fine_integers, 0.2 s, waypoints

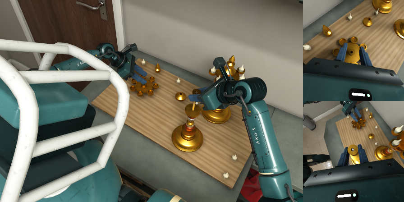R 490 -94 276, 18 70 -70, 97 -25 0, 27. L 623 197 75, 36 -61 -70, -86 -50 0, 37. Base. Camera -52 -268 927, 53 33 -78, 53 -85 0
49000,-9425,27638,-19956,-15410,-8459,2702,62310,19666,7476,22478,-12926,9399,3712,0,0,0

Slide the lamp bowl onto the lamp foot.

49005,-9414,25650,-20055,-15464,-8311,1517,62310,19666,5776,22479,-12927,9397,3712,-6,5,0
